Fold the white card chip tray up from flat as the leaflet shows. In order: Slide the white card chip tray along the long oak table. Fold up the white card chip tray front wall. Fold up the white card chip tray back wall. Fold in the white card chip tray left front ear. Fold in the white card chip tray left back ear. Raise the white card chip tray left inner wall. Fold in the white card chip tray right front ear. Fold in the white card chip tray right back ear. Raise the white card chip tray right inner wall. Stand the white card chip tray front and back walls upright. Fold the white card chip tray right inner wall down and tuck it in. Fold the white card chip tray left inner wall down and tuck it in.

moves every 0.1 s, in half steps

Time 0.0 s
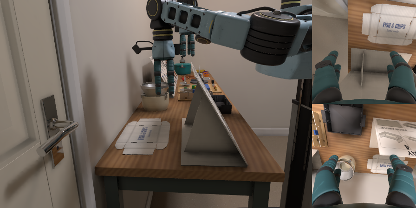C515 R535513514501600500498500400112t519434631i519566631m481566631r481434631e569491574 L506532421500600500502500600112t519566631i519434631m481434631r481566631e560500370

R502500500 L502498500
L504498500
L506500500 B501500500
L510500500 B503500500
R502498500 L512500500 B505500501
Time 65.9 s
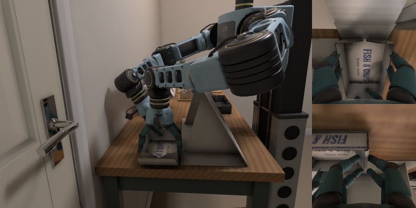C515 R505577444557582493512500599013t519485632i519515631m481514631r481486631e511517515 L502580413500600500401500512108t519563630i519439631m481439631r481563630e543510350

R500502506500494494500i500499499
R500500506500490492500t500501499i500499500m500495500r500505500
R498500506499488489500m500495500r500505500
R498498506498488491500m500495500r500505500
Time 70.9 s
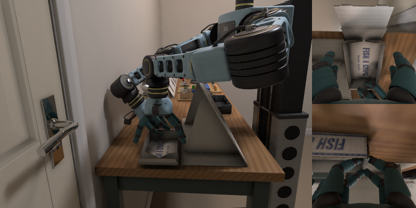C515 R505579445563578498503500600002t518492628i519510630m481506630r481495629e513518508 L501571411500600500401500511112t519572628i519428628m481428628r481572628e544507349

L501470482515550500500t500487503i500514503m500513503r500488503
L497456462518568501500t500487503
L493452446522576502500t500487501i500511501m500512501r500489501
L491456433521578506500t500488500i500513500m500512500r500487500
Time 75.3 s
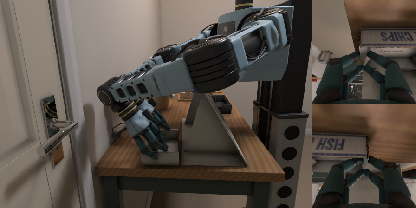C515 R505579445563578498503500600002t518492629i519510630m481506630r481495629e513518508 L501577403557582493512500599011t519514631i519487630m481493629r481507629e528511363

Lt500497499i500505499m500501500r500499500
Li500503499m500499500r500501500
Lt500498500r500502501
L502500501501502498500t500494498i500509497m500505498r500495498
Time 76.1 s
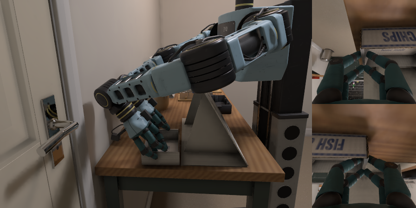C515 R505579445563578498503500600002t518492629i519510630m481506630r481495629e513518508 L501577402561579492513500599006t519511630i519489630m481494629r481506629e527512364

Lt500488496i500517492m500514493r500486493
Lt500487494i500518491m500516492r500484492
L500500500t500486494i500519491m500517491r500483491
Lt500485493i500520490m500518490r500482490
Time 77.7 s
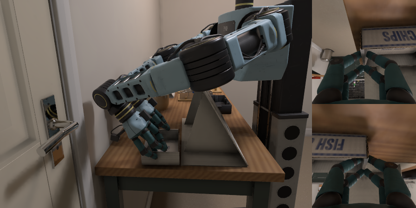C515 R505579445563578498503500600002t518492629i519510630m481506630r481495629e513518508 L500577401562578494515496599005t519511630i519490630m481495629r481505629e527511364

Ri501487494r500513494 L504500493535500502500t500484492i500524486m500521487r500478487
L502500492539498503500t500480490i500528483m500525483r500474483
L502502494538498505500t500477488i500532479m500529479r500471479
L502502494536498504500t500480490i500527483m500525483r500475483
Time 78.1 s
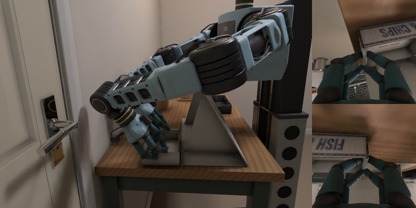C515 R505579445563578498503500600002t518492629i519510630m481506630r481495629e513518508 L501577401561579509514478597003t519511630i519491630m481495629r481505629e531512360

Lt499486494i500519490m500518490r500483490
Lt499485493i500520489m500519489r500481489
Lt499486493i501518491m500517490r500483490
L501498502500500500500t499482491i501522488m500521487r500479487
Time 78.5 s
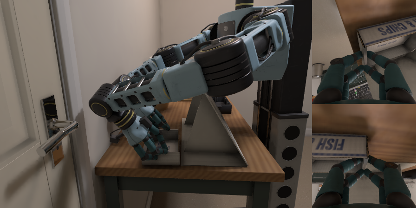C515 R505579445563578498503500600002t518492629i519510630m481506630r481495629e513518508 L501577400560578517514469594004t519511630i519491629m481495629r481505629e533512358

L500496506485500500500t499479489i501526484m500525483r500475483
L500496508471502498500t499477486i501530480m500529479r500471479
L499494510461502497500t499474483i501534475m500532474r500468474
L499496510459502496500t500472481i501537471m500535470r500465470
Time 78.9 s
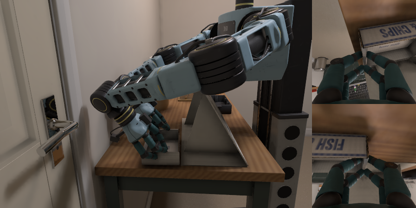C515 R505579445563578498503500600002t518492629i519510630m481506630r481495629e513518508 L501577401561579505514483597003t518510629i519491629m481496628r481505629e531512360

L499496510461502497500t500471481i501539469m500536468r500463468
L500498508468500497500t500472481
L501498504478500498500t500477486i501534476m500531476r500469476
L501498502t500483491i501527483m500524484r500476484
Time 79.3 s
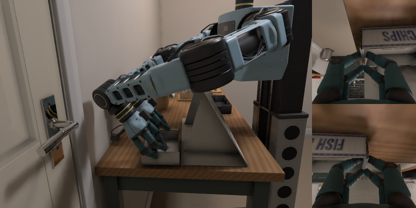C515 R505579445563578498503500600002t518492629i519510630m481506630r481495629e513518508 L501577402562578492514499599003t518510629i519490630m481495629r481505629e527511365

Lt500487494i501522488m500519489r500481489
Lt500484492i501526484m500523485r500477485
Lt500480490i501530480m500527481r500473481
Ri501487494 Lt500478488i501533477m500530478r500470478
Ri501487494 Lt500489495i500517491m500515491r500484491
Ri501487494 Lt500501500i500499500m500499500r500501500
Ri501487494 Lt500503500i500497500m500497500r500503500
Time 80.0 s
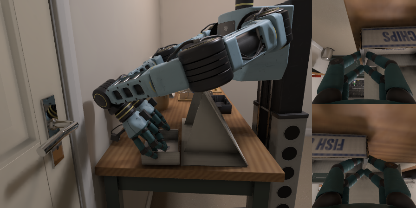C515 R505579445563578498503500600002t518492629i519510630m481506630r481495629e513518508 L500576402562578491515500599005t518511629i519489630m481494629r481506629e526511365

Ri501487494 Lt500504500i500496500m500496500r500504500
Ri501487494 Lt500506501i500494500m500492501r500508501
Ri501487494 Lt501507501i500494500m500491501r500509501
Ri501487494 Lt501507501m500492501r500508501
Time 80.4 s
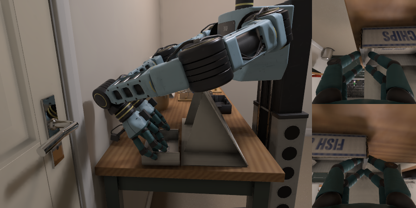C515 R505579445563578498503500600002t518492629i519510630m481506630r481495629e513518508 L500576402562578491515500599018t518518630i519484630m481487630r481513630e526511365

Ri501487494 Lt501506501m500494501r500505501
Ri501487494 L506502502499500498500t500504501i500499501r500503501e494496505
Ri501487494 L512502501498500491500t500503501r500502501e491494508
Ri501487494 L516504501498500487500t500501501e491494510
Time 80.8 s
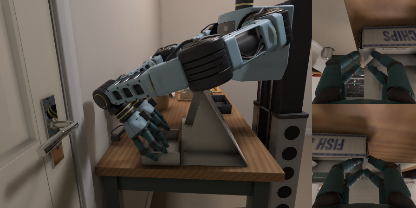C515 R505579445563578498503500600002t518492629i519510630m481506630r481495629e513518508 L501577402564577490515500599027t519524631i519481631m481482631r481518631e526511365

Ri501487494 L520506497498500485500e491496510
Ri501487495 L521506498498500485500t500498500e491496510
Ri501487495 L521506498496500484500e493500510
Ri501487494 L518506501498500487500t500497499e490502514
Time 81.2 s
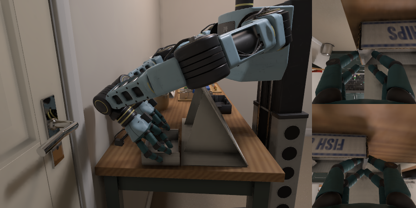C515 R505579445563578498503500600002t518492629i519510630m481506630r481495629e513518508 L504577401569572490515500599027t519524632i519481631m481481631r481518631e525510367

Ri502487494 Lt500497499
Ri502487494 Lt500497499
Ri502487494
Ri502487494 Lt500497500
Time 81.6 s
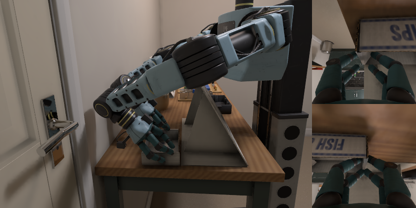C515 R505579445563578498503500600002t518492629i519510630m481506630r481495629e513518508 L506578401572568489515500599025t519522631i519481631m481481631r481518631e524510368

Ri502487494
Ri502487494
Ri502487494
Ri502487494 Li500504500m500503501r500496500
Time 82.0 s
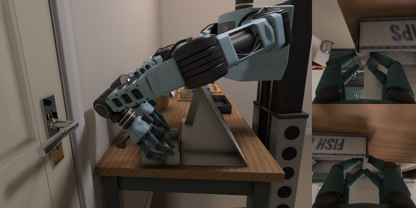C515 R505579445563578498503500600002t518492629i519510630m481506630r481495629e513518508 L506578401572568489515500599023t519521631i519481631m481481631r481518631e524510368

Ri502487494 Lt500499500i500506500m500504501r500495500
Ri502487494 L504498499i500506500m500505500r500495500
Ri502487494 Li500506500m500506500r500495500e498490499
Ri502487494 Lt500499500i500506500m500506500r500495500
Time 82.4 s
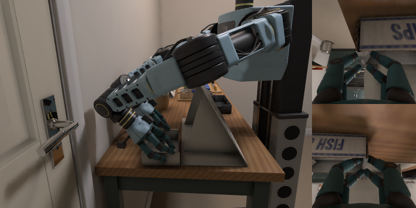C515 R505579445563578498503500600002t518492629i519510630m481506630r481495629e513518508 L506578401572568489515500599017t519521631i519488631m481487631r481513631e524510367

Ri502487494 Li500506500m500506500r500495500
Ri502487494 Li500501500m500506500r500495500
Ri502487494 Lm500506500r500495500
Ri502487494 Lt500496498i500507497m500505498r500496498
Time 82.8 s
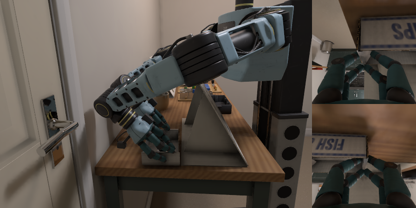C515 R505579445563578498503500600002t518492629i519510630m481506630r481495629e513518508 L506578401572568489515500599016t519521632i519489632m481493632r481508631e524509367

Ri502487494 Lt500482493i500526486m500522487r500478487
Ri502487494 Lt500472486i500540470m500535471r500464472
Ri502487494 Lt500470483i500543462m500540463r500460464
Ri502487494 Lt500473484
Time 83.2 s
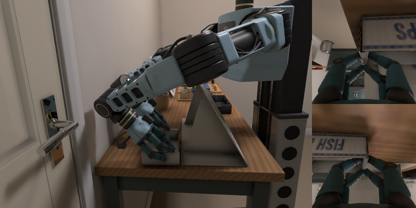C515 R505579445563578498503500600002t518492629i519510630m481506630r481495629e513518508 L506578400572568489515500599003t519513628i519494630m481496630r481505630e524509367

Ri502487494 Lt500474485i500542462
Ri502487494 Lt500478487i500542461
Ri502487494 Lt500480489
Ri502487494
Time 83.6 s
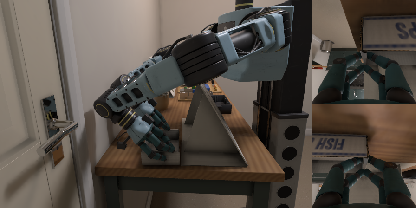C515 R505579445563578498503500600002t518492629i519510630m481505630r481495629e513518508 L506578401573568489514500599000t519510627i519494630m481496630r481505630e524509367

Ri502487494
Ri502487494
Ri502487494 Lt500481489i500540464m500538466r500461466
Ri502487494 L501504504500502500500t500486494i500535473m500532475r500467475
Ri502487494 L501510504500506500500t500491496i500530479m500527481r500472481
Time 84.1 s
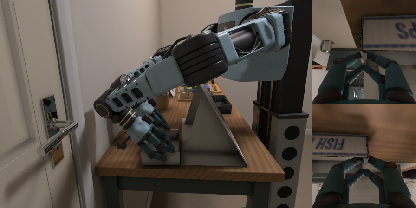C515 R505579445563578498503500600002t518492629i519510630m481506630r481495629e513518508 L506578401573568489514501599000t519510627i519494630m481496630r481505630e524509367

Ri502487494 L501516504t500494498i500526483m500523485r500476485
Ri502487494 L501520504t500496499i500523486m500520488r500479488
Ri502487494 L501524502t500494497i500520488m500518489r500481489
Ri502487494 Lt500495498i500519490m500517490r500482490
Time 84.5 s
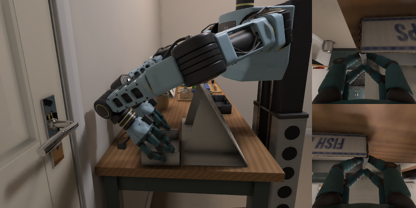C515 R505579446563578498503500600002t518492629i519510630m481506630r481495629e513518508 L506579401573567487516501599001t519511628i519494630m481496630r481506630e523510369

Ri502487494 L501524502499502502500i500518490m500516491r500483491
Ri502487494 Lt500496499i500517491m500515492r500484492
Ri502487494 L501522502497500503500t500497499i500517492r500485493
Ri502487494 L501522502497500503500m500514492
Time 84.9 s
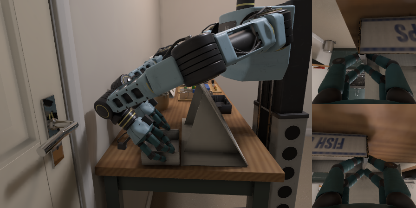C515 R505579446563578498503500600002t518492629i519510630m481506630r481495629e513518507 L506579401573567487517501599001t519511628i519493630m481495630r481506629e523510369

Ri502487494 L501520502497500503500i500516492
Ri502487494 Lm500514493r500486494
Ri502487494
Ri502487494 Lt500498500
Ri502487494
Ri502487494 Li500516493m500514493
Ri502487494
Ri502487494
Ri502487494
Ri502487494 Lr500487494
Rt500504499i501492497m500491496r500508497 L501518502t500498499i500510496m500508496r500492497
R502504501t500501500i500499500m500498500r500501500 L501510502t500499500i500502500m500501500r500499500
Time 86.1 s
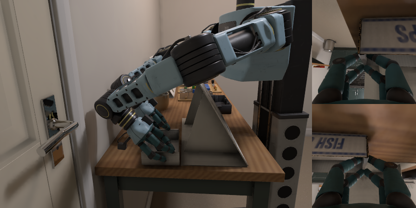C515 R505579446563578498503500600002t519492629i519510630m481505630r481495629e513518507 L506579401573567486517503599002t519511628i519493630m481495630r481506629e522510369

Rt500498500i500502500m500503500r500498500 L501500502503500503500t500502500i500498500m500498500r500502500
R501502502t500496500i500504500m500505500r500496500 L501494502506500502500t500504501i500496500m500497500r500504501
R501500502t500491501i500508500m500512500r500488501 L503488503t500509501i500489499m500490500r500512501e502488494
Rt500488501i500512500m500518500r500481501 L505486504504500501500t500510501i500485499m500486500r500517501e499484498
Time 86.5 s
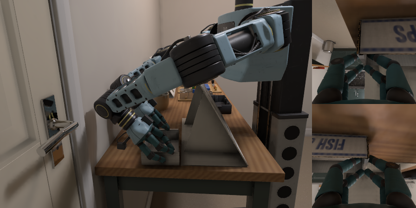C515 R505579445563578498503500600011t519487629i519514631m481510630r481491629e512518508 L506579401573568487517501599011t519515629i519488631m481490631r481510630e523509368

R505498504t500491501i500509500r500481501 Lt500506501i500488500r500513501
Rt500495501m500508500r500491501 L503496503t500503501i500494500m500492500
Rt500498501m500502501r500498501 Lt500501501
Lt500501501
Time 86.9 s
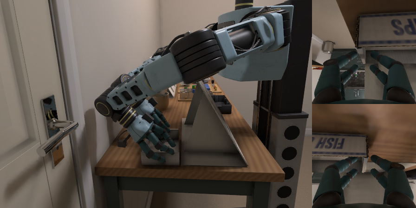C515 R505579446563578498503500600028t519478631i519523631m481524630r481476631e512518509 L506577401572568488517500599029t519522630i519477631m481479631r481522630e523507368

Rt500499500
R504486501 L502484501
R504466501 L502466499
R504442501 L501442498e501458490
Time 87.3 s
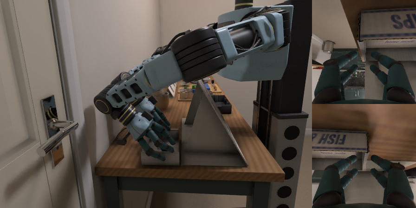C515 R505576445562578499503500600030t519477631i519523631m481523631r481477631e512517509 L506574401572568488517500599029t519523631i519477631m481477631r481522631e523507367

R503422503 L500422500499500502500e498436491
R505402510501502519500 L496406493503498524500
R511388520503506540500 L493400481507496554500
R520400533503510559500 L492414471510492578500
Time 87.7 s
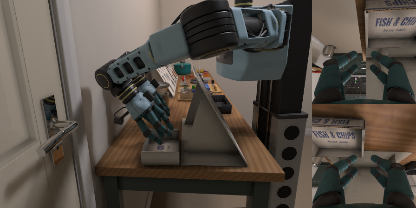C515 R505560447551586498504499600030t519477631i519523631m481523631r481477631e508510516 L504560399559580490516501599029t519523631i519477631m481477631r481522631e527495361

R527424541504512566500 L491436466511490589500
R525454536502510551500 L493460473511492570500
R514478523502506530500 L494480486507496542500
L495492496
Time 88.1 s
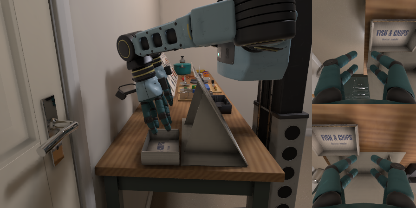C515 R508553451527596497510500600030t519477631i519523631m481523631r481477631e506500529 L503554395528596496511500599029t519523631i519477631m481477631r481522631e545490348

hold
hold
hold
hold
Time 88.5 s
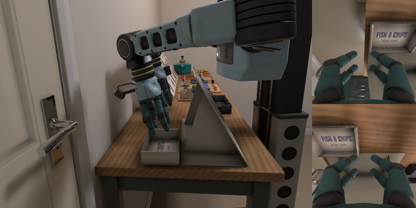C515 R508553452526597498510500600030t519477631i519523631m481523631r481477631e506500529 L502554395526597497511500599029t519523631i519477631m481477631r481522631e545490347

hold
hold
R501500502
hold
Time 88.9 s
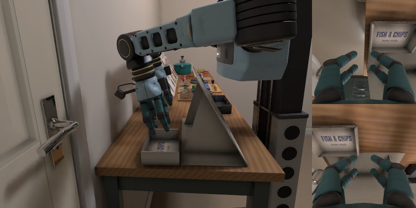C515 R508553452526597498510500600030t519477631i519523631m481523631r481477631e506500529 L502554395526597497511500599029t519523631i519477631m481477631r481522631e545490347

hold
hold
hold
hold
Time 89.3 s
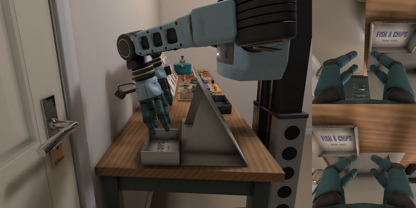C515 R508553452526597498510500600030t519477631i519523631m481523631r481477631e506500529 L502554395526597497511500599029t519523631i519477631m481477631r481522631e545491347

hold
hold
hold
hold
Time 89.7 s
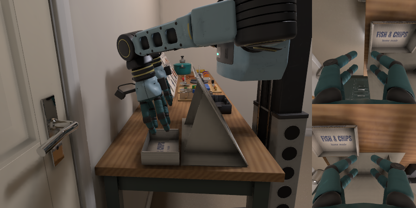C515 R508553452526597498510500600030t519477631i519523631m481523631r481477631e506500529 L502554395526597497511500599029t519523631i519477631m481477631r481522631e545491347

done
